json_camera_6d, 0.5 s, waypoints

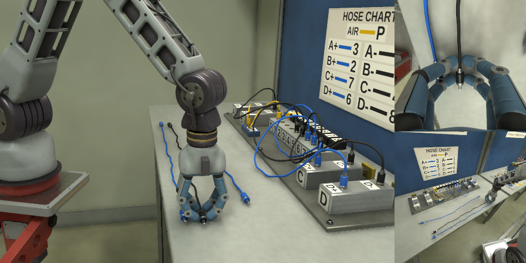R 10 163 738, 0 95 32, 99 -5 12, 5, tips 18 -10 146, 18 11 146, -18 14 146, -18 -16 146. Base. Camera 402, 0 -95 -32
{"arm": {"position": [0.010, 0.163, 0.738], "rotation": [-0.133, -0.320, 0.938, 0.991, -0.047, 0.124], "gripper": 0.005, "thumb": [0.018, -0.010, 0.146], "index": [0.018, 0.011, 0.146], "middle": [-0.018, 0.014, 0.146], "ring": [-0.018, -0.016, 0.146]}, "base": [0.000, 0.000, 0.000]}

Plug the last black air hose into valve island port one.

{"arm": {"position": [0.009, 0.165, 0.738], "rotation": [-0.132, -0.324, 0.937, 0.991, -0.044, 0.124], "gripper": 0.000, "thumb": [0.018, -0.003, 0.146], "index": [0.018, 0.004, 0.147], "middle": [-0.018, 0.015, 0.146], "ring": [-0.018, -0.016, 0.146]}, "base": [-0.001, 0.000, 0.000]}
